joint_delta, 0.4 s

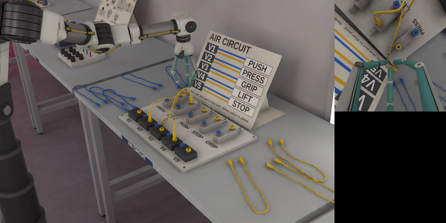R joints 63 -3 67 55 125 89 57, 693 -405 67, 2 0 -100, 24 97 0, 19, tips 0 -16 199, 14 8 199, -14 8 199. Torso joints 519. Base. Camera -916 -1140 902, 78 41 -48, 43 -90 -7

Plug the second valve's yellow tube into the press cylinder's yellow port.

R500532530422482458611501t500500500i500500500m500500500 B500500500
